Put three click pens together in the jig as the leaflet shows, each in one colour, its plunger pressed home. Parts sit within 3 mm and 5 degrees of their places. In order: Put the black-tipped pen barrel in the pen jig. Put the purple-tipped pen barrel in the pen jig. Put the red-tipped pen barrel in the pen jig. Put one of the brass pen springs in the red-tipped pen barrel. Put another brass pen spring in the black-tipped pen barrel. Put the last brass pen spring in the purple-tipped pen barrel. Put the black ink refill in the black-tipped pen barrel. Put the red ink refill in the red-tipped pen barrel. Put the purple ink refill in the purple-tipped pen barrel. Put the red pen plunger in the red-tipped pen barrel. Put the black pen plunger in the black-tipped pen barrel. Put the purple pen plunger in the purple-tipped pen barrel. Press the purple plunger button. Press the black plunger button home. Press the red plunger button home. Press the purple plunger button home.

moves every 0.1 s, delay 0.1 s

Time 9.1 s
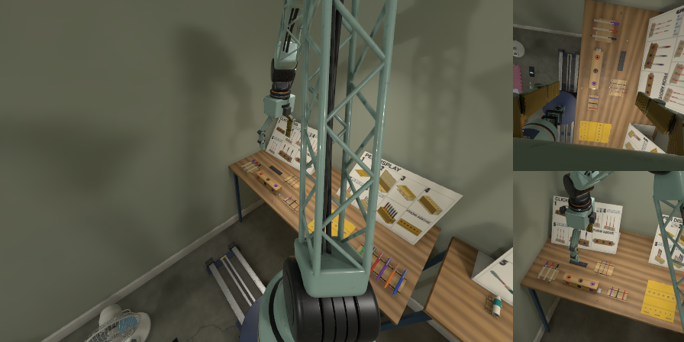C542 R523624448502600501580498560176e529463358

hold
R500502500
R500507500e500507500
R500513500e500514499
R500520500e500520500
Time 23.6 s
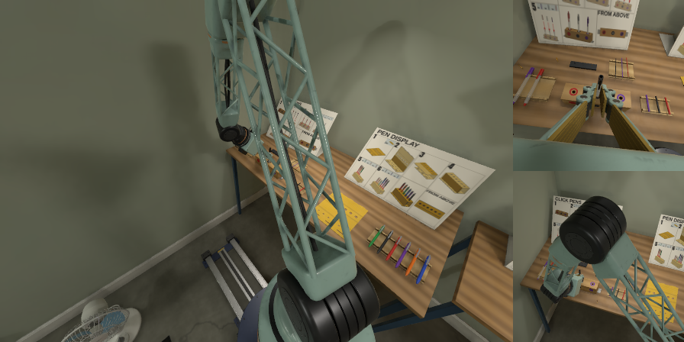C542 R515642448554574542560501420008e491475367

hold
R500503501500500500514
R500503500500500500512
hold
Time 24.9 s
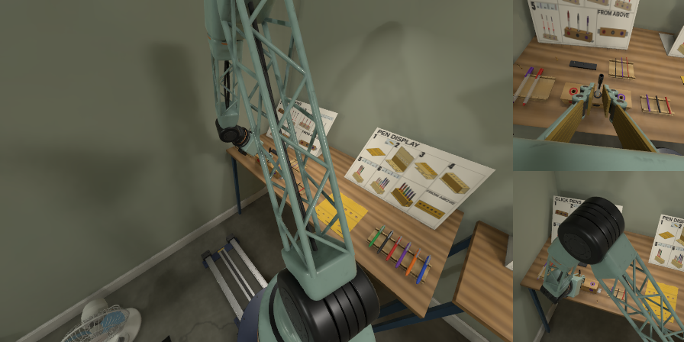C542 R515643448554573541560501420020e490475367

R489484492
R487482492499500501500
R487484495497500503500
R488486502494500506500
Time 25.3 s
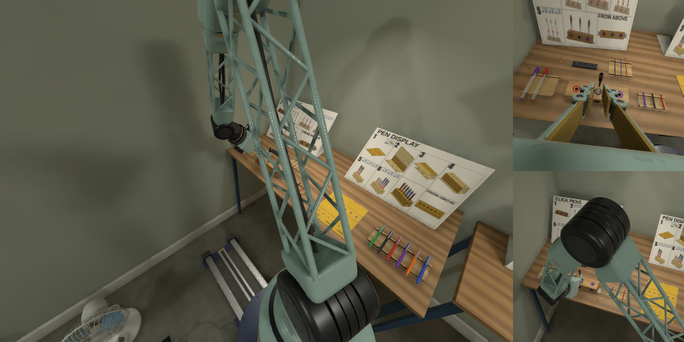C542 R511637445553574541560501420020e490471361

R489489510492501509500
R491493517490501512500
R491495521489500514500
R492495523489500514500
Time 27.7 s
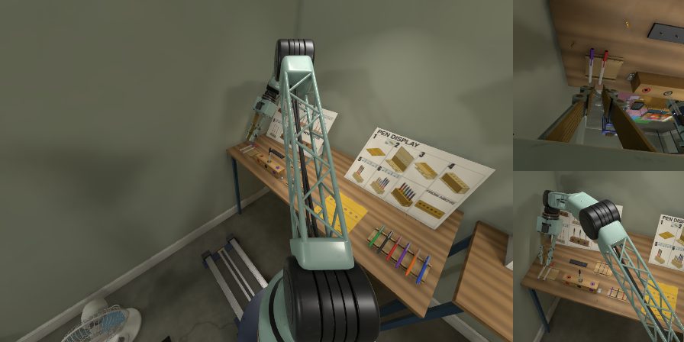C542 R492646500455579459563495422020e531532422

R497522515494501510500
R498522510495502508500
R499521504
R499520501
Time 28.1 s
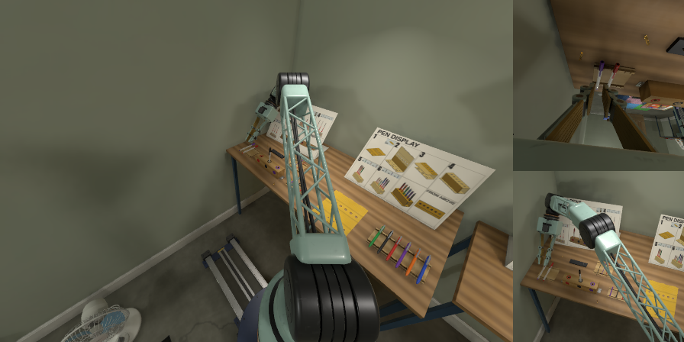C542 R490655506446569452563496423020e534556431

R498517499
R499515499
R500511499
R500507500
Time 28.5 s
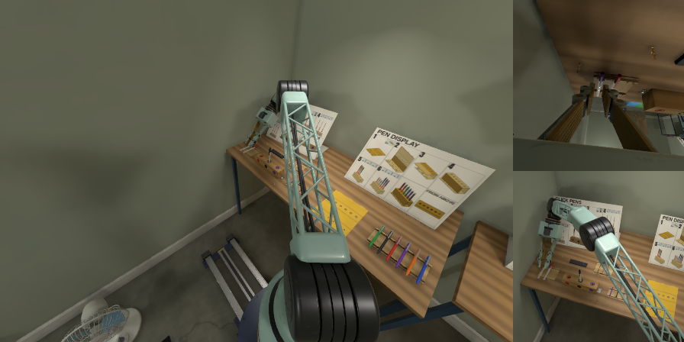C542 R490662507444567452562496422020e535562433

R500503500
hold
hold
hold
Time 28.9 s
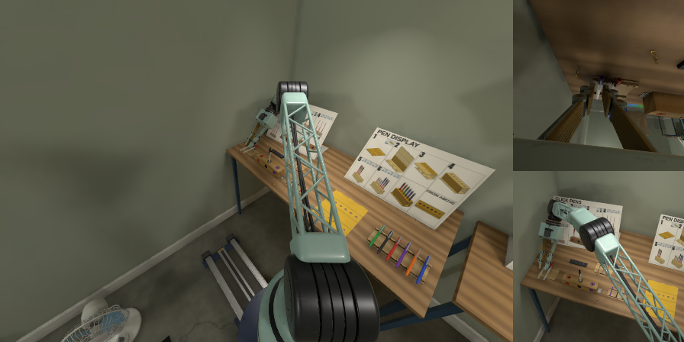C542 R490664506444567452562496422020e535562433

R500500500500500500480
hold
hold
R501500500
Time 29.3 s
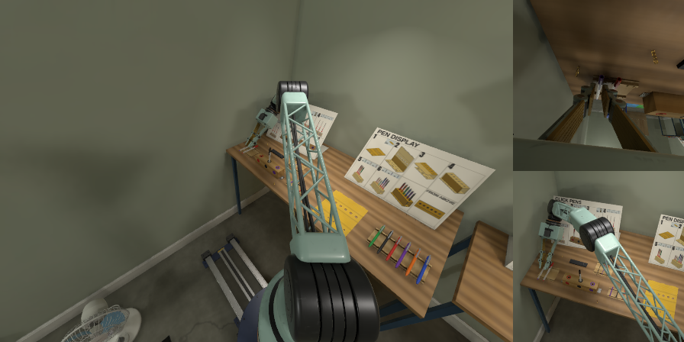C542 R490664506444568452562496422010e535562433

hold
hold
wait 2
R500498500
R500494500
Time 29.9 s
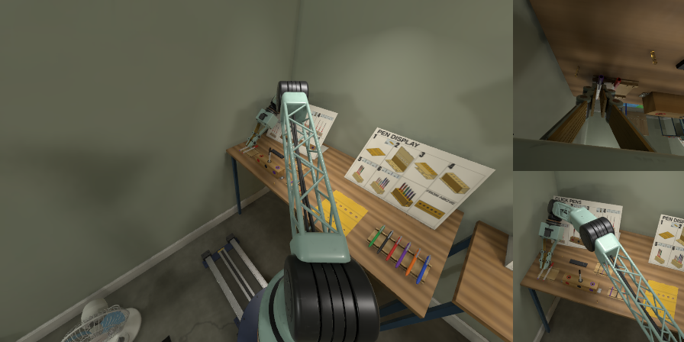C542 R490664506444568452562496422008e535562433

R500488499
R500483499501500499500
R501477496502499497500
R503472492504499495500
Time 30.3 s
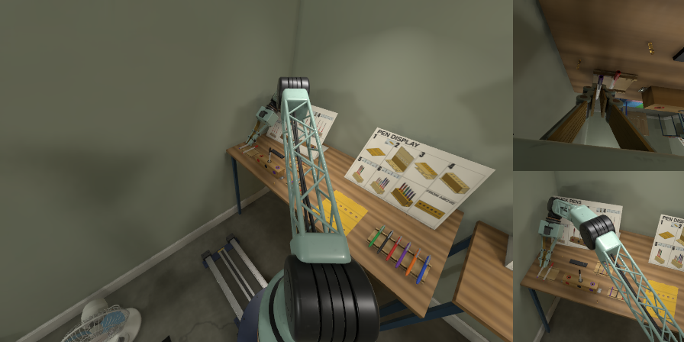C542 R490658506444568453562497422008e535558432

R504470487506500492500
R506469484507500490500
R506471482508499488500
R506472480509499487500
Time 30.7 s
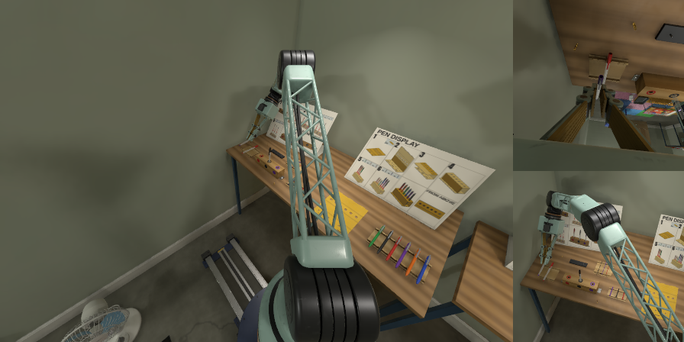C542 R492646500451577459561497421008e533536424

R506475478509499486500
R507478475510499486500
R508484472510499485500
R509488470511499484500
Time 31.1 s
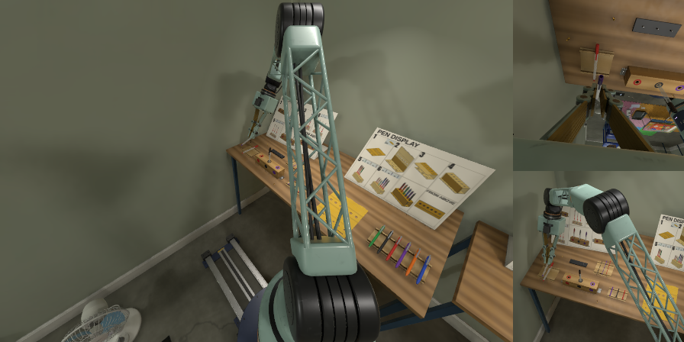C542 R495636490465589471561498420008e528509408

R509490470511499484500
R508491470510499484500
R509492469510499484500
R508493469510499484500
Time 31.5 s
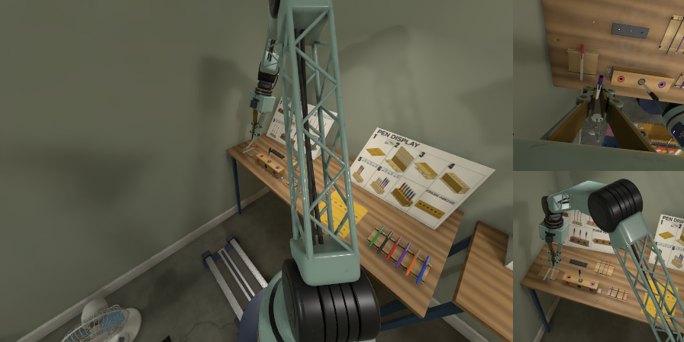C542 R498632477484598486560499420008e522487389

R508492469510500484500
R509493469510500484500
R510493468510500485500
R510493468510500485500
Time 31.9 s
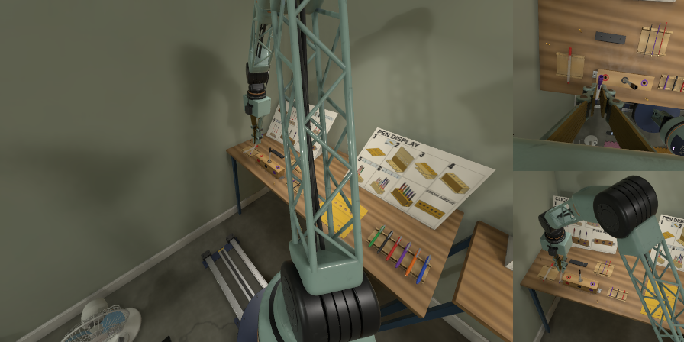C542 R502628464504600502560499420008e516472370

R509493469510500485500
R509493469510500484500
R511494470510501484500
R514496473510501485500
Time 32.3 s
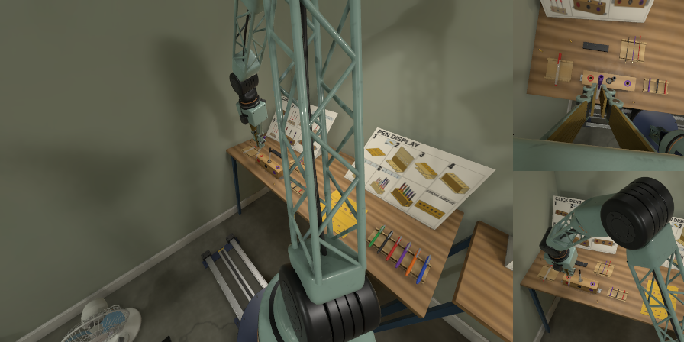C542 R506625450523596518561500420008e510462354

R518499477510501486500
R523502481509501486500
R527504484510501486500
R529506486509501486500
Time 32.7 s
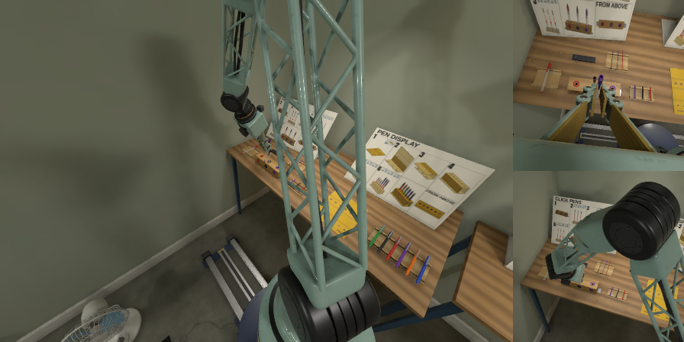C542 R514625440540586532560501420008e506459346

R527507488509501488500
R523510492507501490500
R517511495504501493500
R511509498502501496500
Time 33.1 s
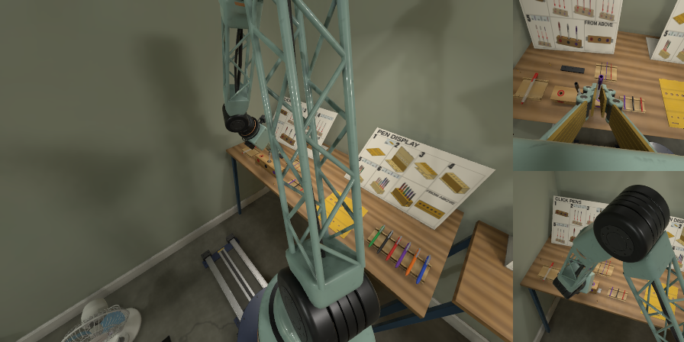C542 R524628434552575541561502420008e502461348

R506506499
R503504500
hold
hold
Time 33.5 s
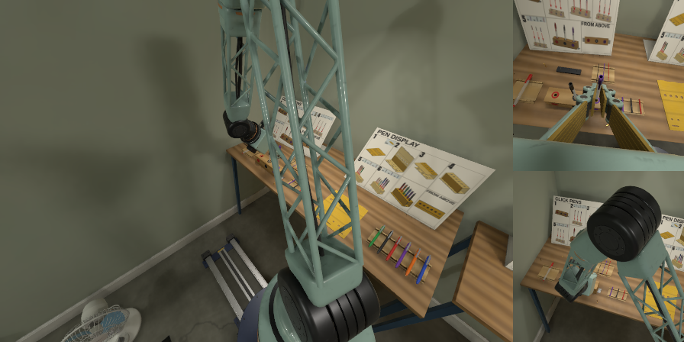C542 R526630434554574541560501420008e500463352

hold
R500501500
R500503500
R500507500
R500510500
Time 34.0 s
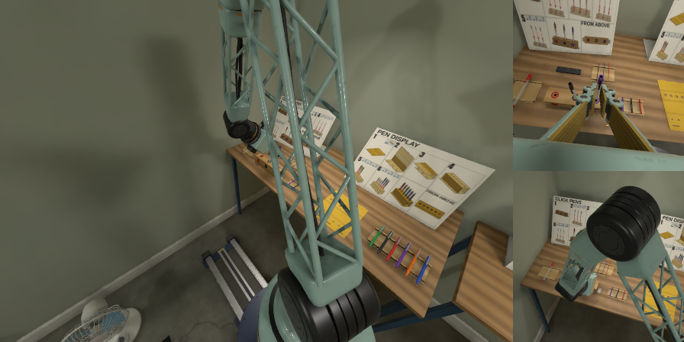C542 R526631434554574541560501420008e500463352

R500512500
R500512499
R500513499
R500513500
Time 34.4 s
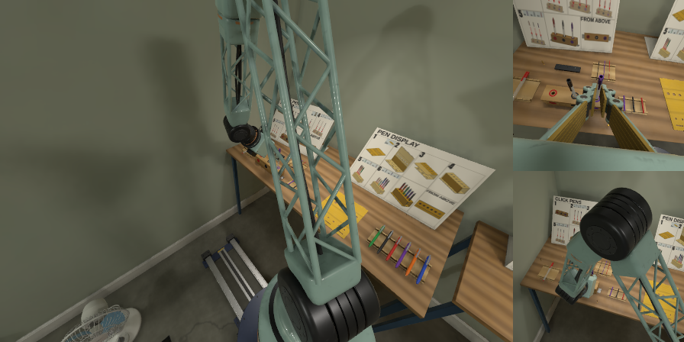C542 R526635434554573541560501420008e498466357

R500513500
R500512500
R499508500
R499506500
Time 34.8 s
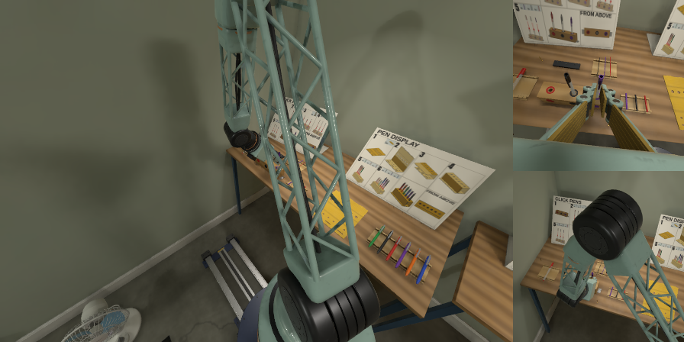C542 R526641434554573541560501420008e496470361

hold
R500501500
hold
hold
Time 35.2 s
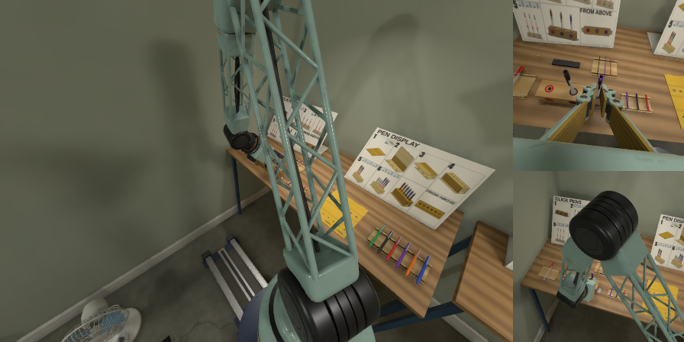C542 R526642434554573541560501420008e495471363

R500500500500500500514
R500500500500500500512
hold
hold
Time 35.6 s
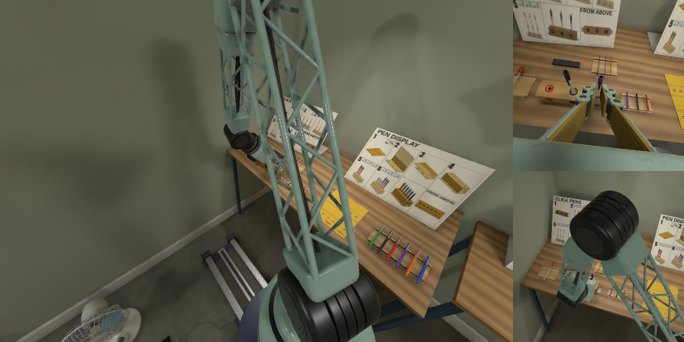C542 R526642434554574541560501420018e496471363

hold
hold
hold
hold
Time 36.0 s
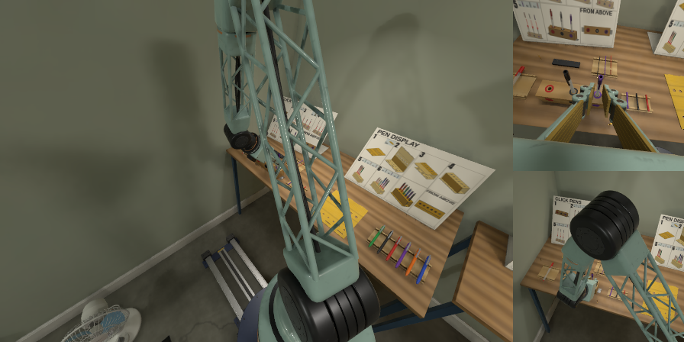C542 R526642434554574541560501420020e496471363

hold
R498498499
R496494497
R492489493
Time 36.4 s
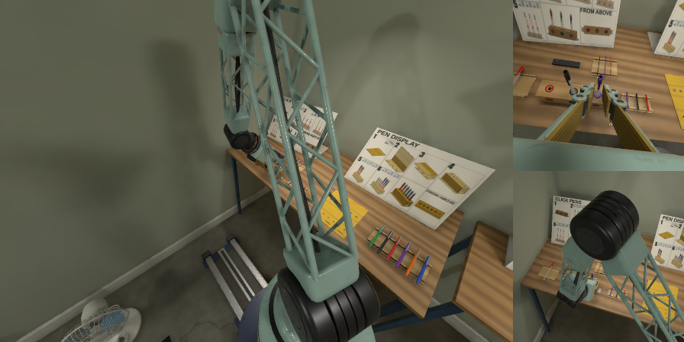C542 R526642434554574541560501420020e496470362

R489485491
R486481491499500501500
R484480493498500502500
R485482500495501505500
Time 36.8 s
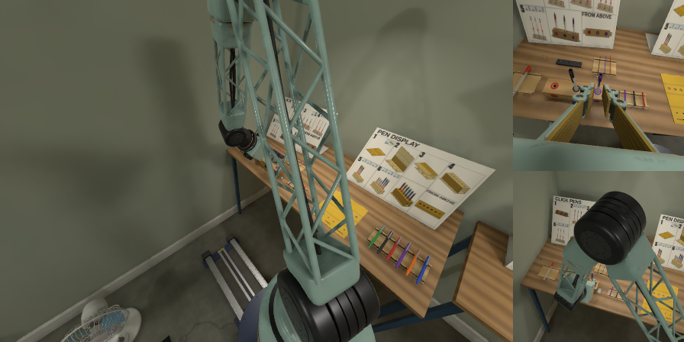C542 R521636430553574541560501420020e495466355

R485486509492501508500
R487489516491500511500
R487491520490500512500
R488492522490500513500
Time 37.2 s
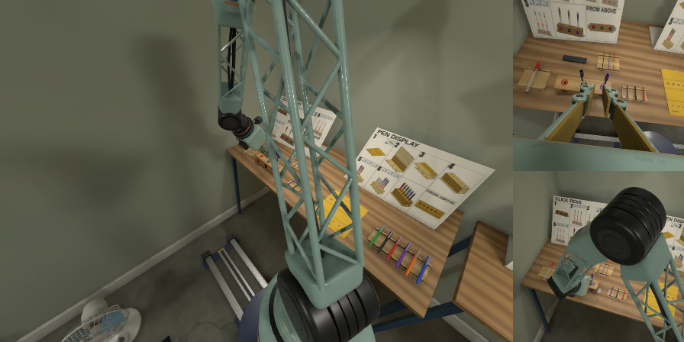C542 R515630433546582534560500420020e501460347

R488493522490500513500
R489492521491500513500
R489492522491499513500
R488492523491499514500
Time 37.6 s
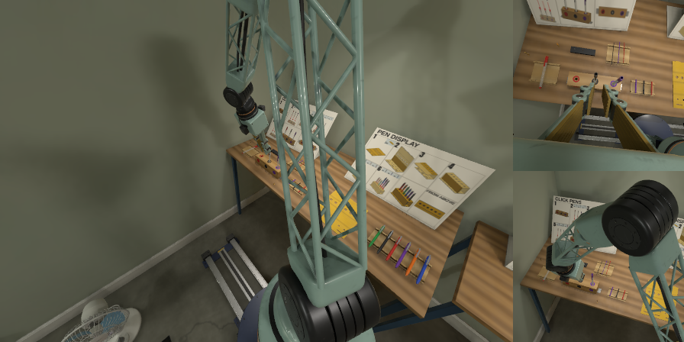C542 R510626442531593521559498419020e508460349

R487493525490500515500
R486493526489500515500
R487496527489500515500
R488501528489500516500
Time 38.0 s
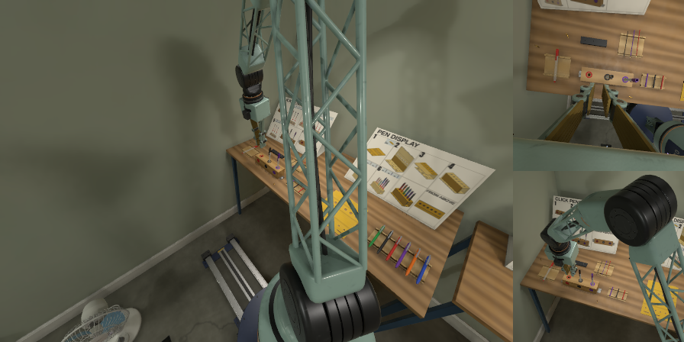C542 R505623452513599506560497420020e514463357

R491509530489500516500
R493516532489500516500
R495521532489500516500
R496523532489500516500
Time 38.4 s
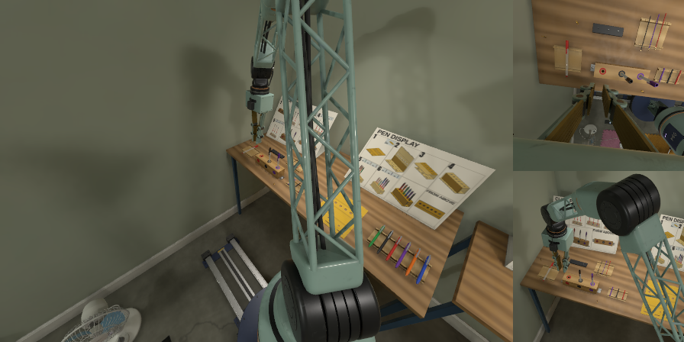C542 R501626465493599490560496420020e519474374

R496524532490500516500
R496524531490500516500
R497524530490501515500
R497524530490501515500
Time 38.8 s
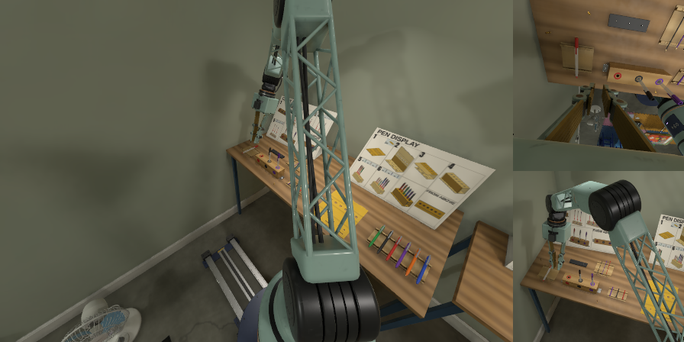C542 R499635478473593474562496422020e526494396

R497522528490501514500
R497521527491501514500
R497521525492501513500
R498521524492501513500
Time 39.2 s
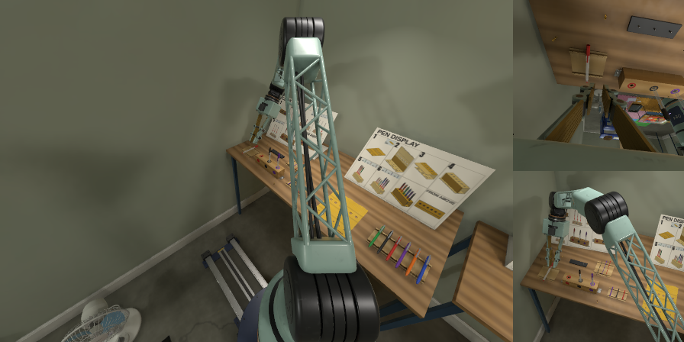C542 R498644490458582461563495422020e533519415

R497521521492502512500
R497522516494502509500
R498522509496501507500
R499521504498501504500
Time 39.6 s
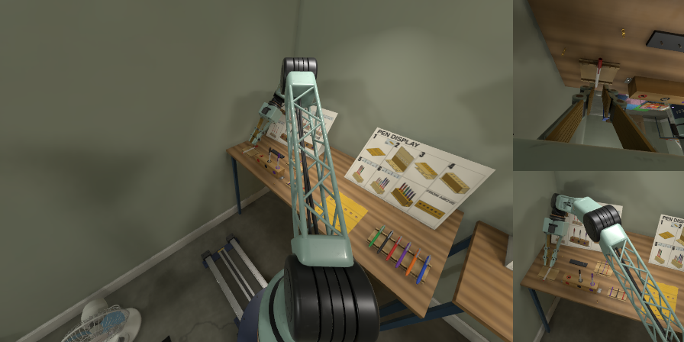C542 R496653499447570453563495422020e537544427

R500520501
R499516499
R500515499
R500511499
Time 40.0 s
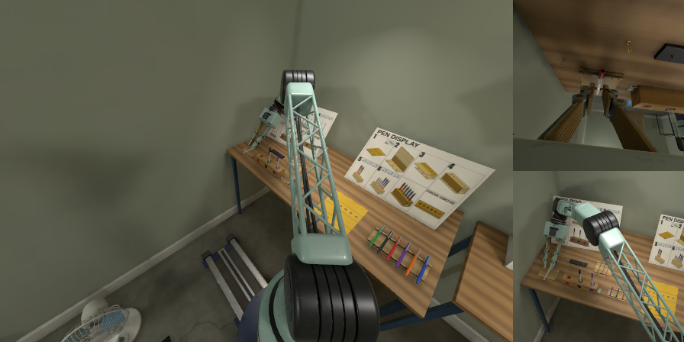C542 R496661500444567452563496422020e538552430

R500506499
R500502500
hold
hold
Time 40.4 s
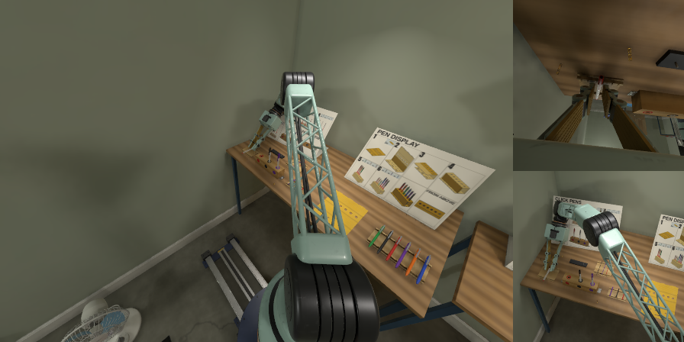C542 R496664500444567452562496422020e539554430

R500500500500500500480
hold
hold
hold
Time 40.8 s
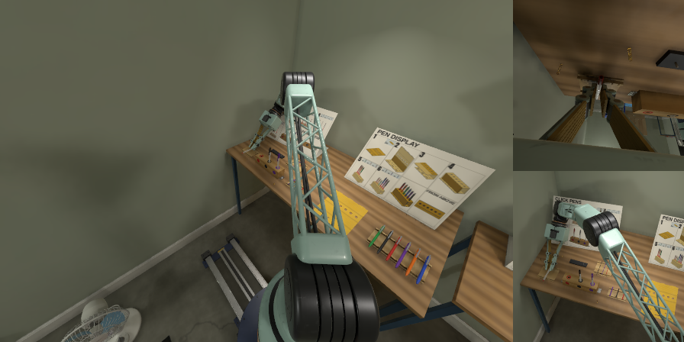C542 R496664500444568452562496422008e538553430

hold
hold
R500497500
R500493500
R500487499
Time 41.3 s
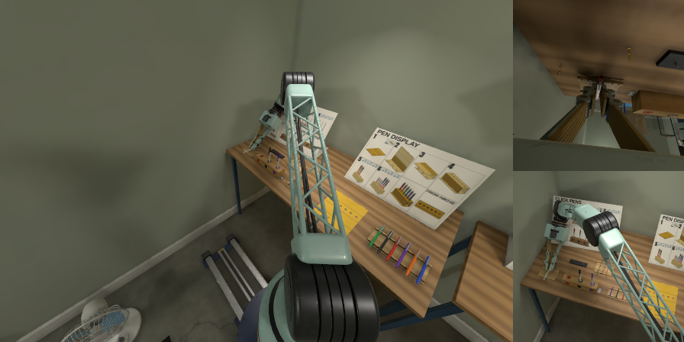C542 R496664500444567452562496422008e539553430

R500483499501500499500
R501478497503500497500
R502473496504500494500
R503469494507500491500
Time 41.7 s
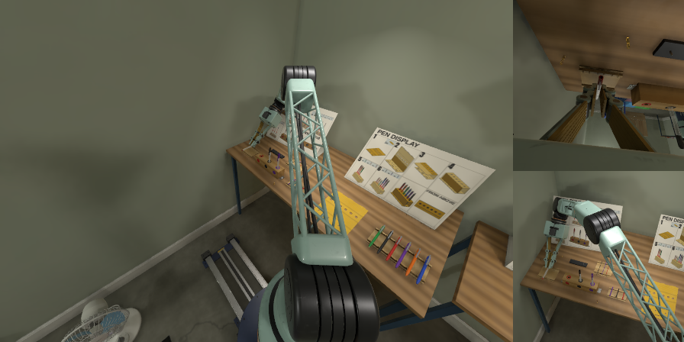C542 R496657499445569453562497422008e538546428

R504468492509499488500
R504470489511499486500
R503474488511499484500
R503479487511499484500
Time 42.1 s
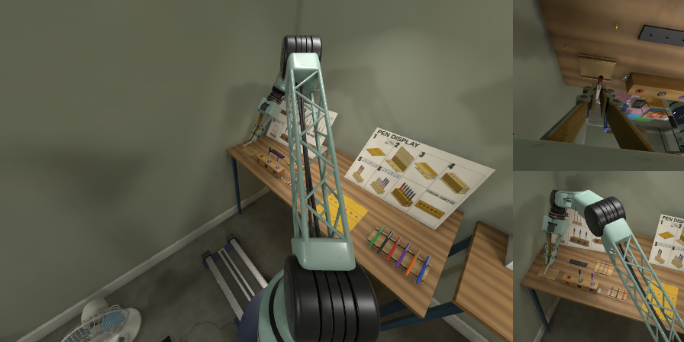C542 R497644496455581462561498421008e534523417

R503484486511499483500
R503489485512499484500
R503492484512499483500
R503493484512500483500
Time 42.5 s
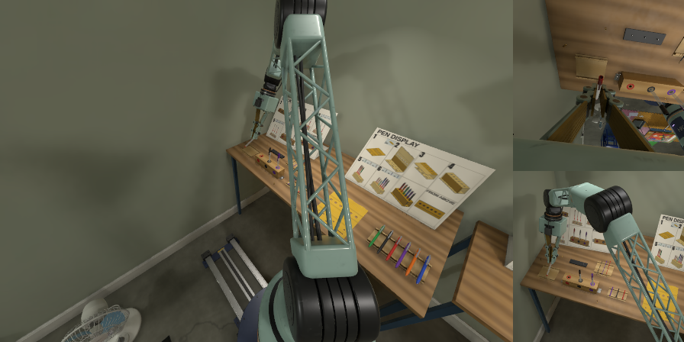C542 R499636490473593477561498421008e526501402

R502493484512500484500
R502492484511499484500
R503492485511500484500
R503493485511500484500
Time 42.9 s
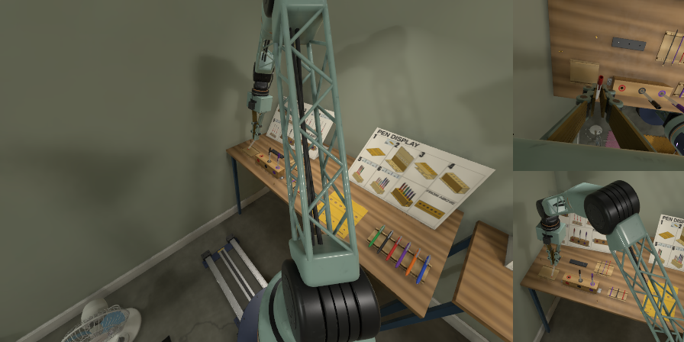C542 R500633483493600493561499420008e518485386

R503494485511500484500
R502494484511500484500
R502493484511500484500
R502493484511500484500
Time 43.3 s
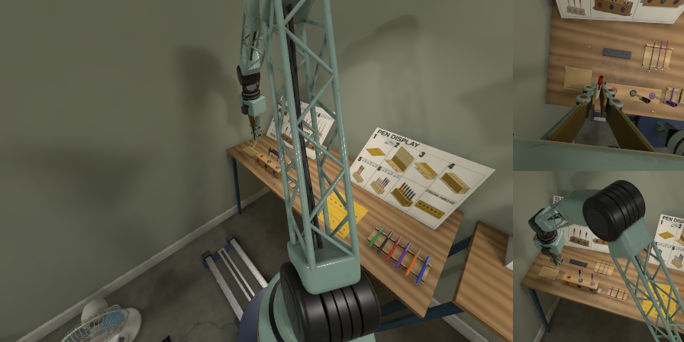C542 R501630476514599510560499420008e510475373

R502493484511500485500
R502494484511501485500
R503495484511501485500
R504500486511501485500
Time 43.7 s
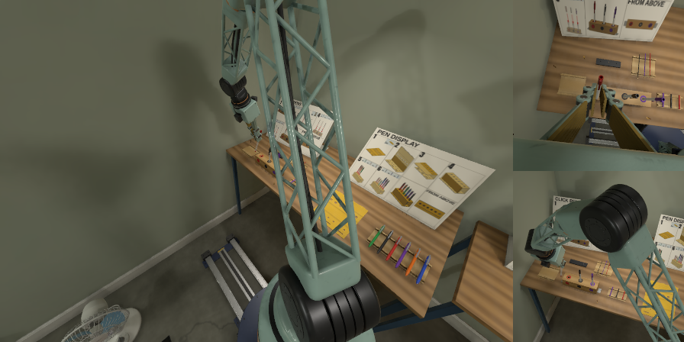C542 R501626469533591526560501420008e502470364

R505503488510500486500
R505508491508500488500
R505511493506501491500
R503510495504501494500
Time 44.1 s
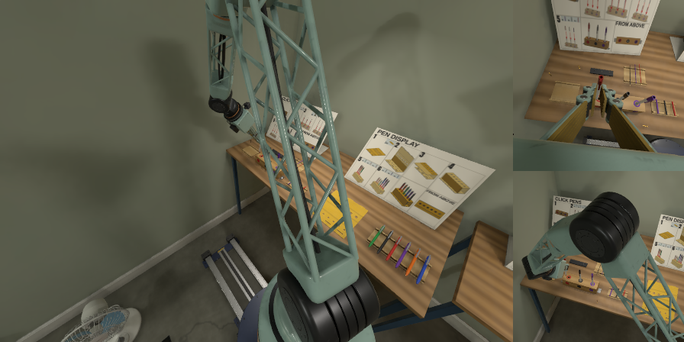C542 R503627463548579538561501420008e493470361

R502506497503500496500
R501503498
hold
hold
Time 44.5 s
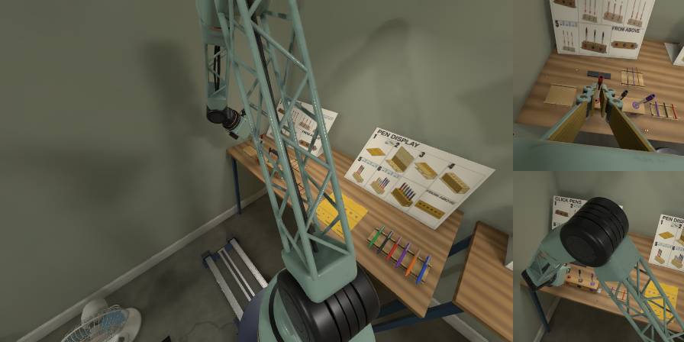C542 R504630461553574542560501420008e489473363

hold
R501502500
R501504500
R500507501
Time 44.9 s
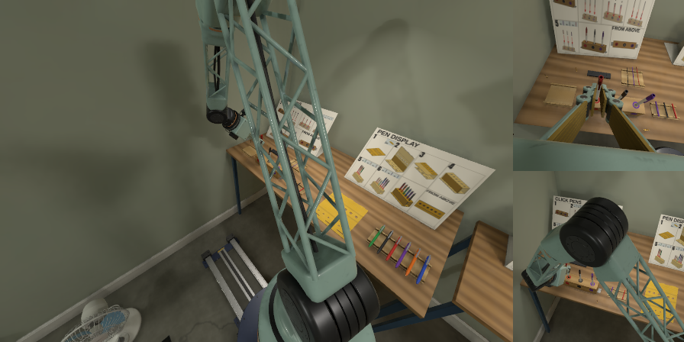C542 R504630461553574541560501420008e489473363

R500509501
R500512501
R500512500
R500513500
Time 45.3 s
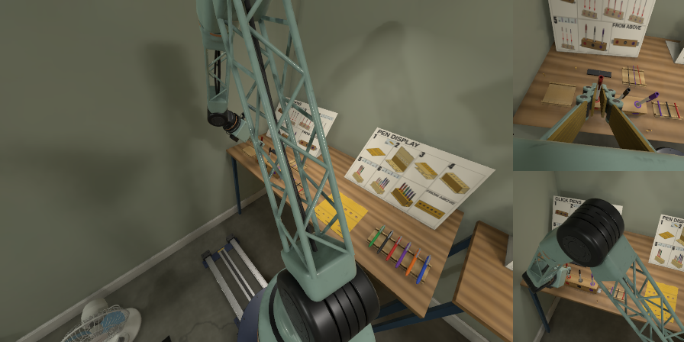C542 R504634461554574541560501420008e488475366

R500513499500500500500
R500513500
R500512500
R501509500
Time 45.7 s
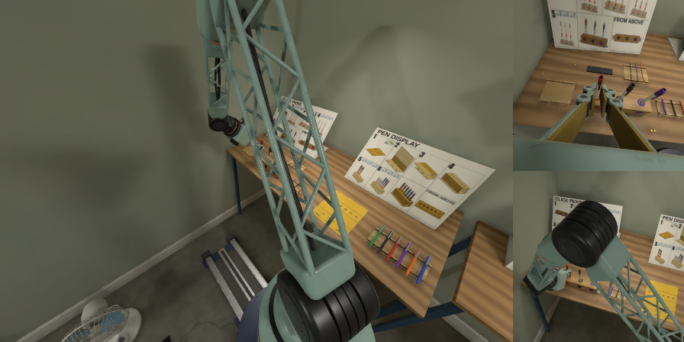C542 R504639461554574541560501420008e486478369

R501506500
hold
R500501500
hold
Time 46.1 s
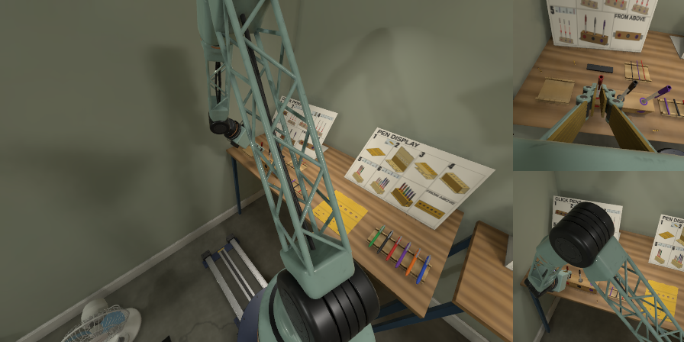C542 R504642461554574541560501420008e486480371

hold
R500500500500500500514
R500500500500500500512
hold
hold
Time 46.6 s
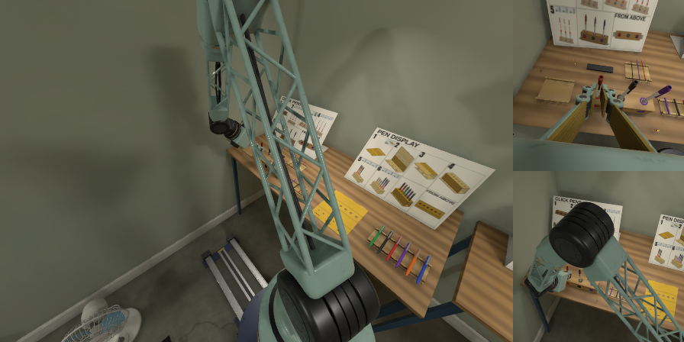C542 R504642461554574541560501420018e486480371

hold
hold
hold
hold
